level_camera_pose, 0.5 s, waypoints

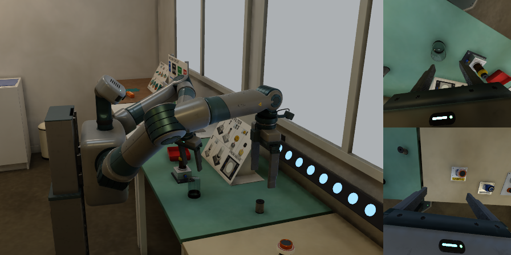R 233 553 1181, 0 100 0, 23 0 -97, 128. L 4 746 1697, 15 96 25, -76 -5 65, 78. Base. Camera 890, 0 31 95, 100 0 0
R558638545500600500523500403128 L501686674515596525424495565078 B500500500

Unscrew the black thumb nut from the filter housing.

L493679700500600500503500600042
